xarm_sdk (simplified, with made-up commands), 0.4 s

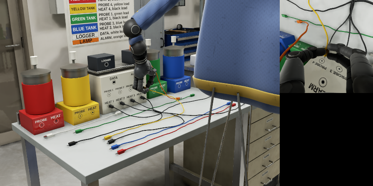R 777 -402 103, 15 -39 -91, 9 92 -38, 3, tips 0 -13 157, 15 11 160, -15 13 160. Base. Camera -270 896 575, 62 -73 -28, -77 -64 -3
arm.set_servo_cartesian([776.8, -402.0, 102.9, -157.0, 10.1, 178.6])
arm.set_gripper_position(14)
arm.move_thumb(0.0, -13.1, 157.0)
arm.move_index(15.2, 11.1, 159.7)
arm.move_middle(-15.2, 12.7, 160.0)
base.move(0.0, 0.0, 0.0)

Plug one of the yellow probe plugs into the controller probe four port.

arm.set_servo_cartesian([780.9, -412.4, 102.2, -157.0, 10.3, 178.7])
arm.set_gripper_position(0)
arm.move_thumb(0.0, -8.3, 154.4)
arm.move_index(15.2, 6.3, 157.1)
arm.move_middle(-15.2, 7.7, 157.4)
